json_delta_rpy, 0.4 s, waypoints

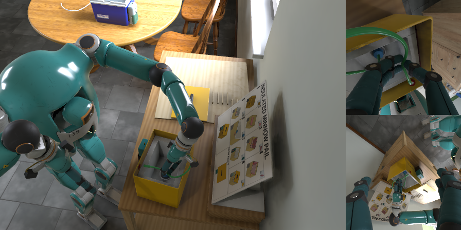R 404 -206 1223, 11 29 -95, -94 35 0, 126, tips 0 -75 146, 12 74 147, -12 74 147. L 537 27 989, -23 -34 -91, -7 -93 36, 0, tips 0 9 147, 12 -8 148, -12 -8 147. Base. Camera 834 -400 1942, -34 54 -77, 84 54 0

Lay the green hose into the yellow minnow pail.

{"right": {"position": {"x": -0.2, "y": -0.1, "z": 0.3}}, "left": {"position": {"x": 2.6, "y": -10.7, "z": -3.5}, "rotation": {"roll": -0.8, "pitch": -0.7, "yaw": -8.4}, "thumb": {"thumb_x": 0.0, "thumb_y": -8.4, "thumb_z": -3.3}, "index": {"index_x": 0.0, "index_y": 5.5, "index_z": -1.8}, "middle": {"middle_x": 0.0, "middle_y": 5.6, "middle_z": -2.2}}, "base": {"forward": -0.2, "left": 0.0, "turn_left": 0.0}}
